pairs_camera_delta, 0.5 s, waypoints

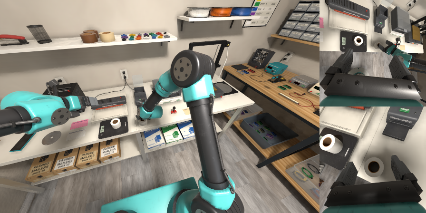R -132 57 824, -54 13 83, 69 -50 52, 88. L -345 -4 497, 16 -3 99, 93 -32 -16, 94. Camera 725, 0 -72 -70

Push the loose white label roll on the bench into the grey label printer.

R: position x=-11 y=+33 z=+38 rotation rx=+0.0 ry=+0.4 rz=+0.3 grip=-6 | L: position x=+0 y=+0 z=+0
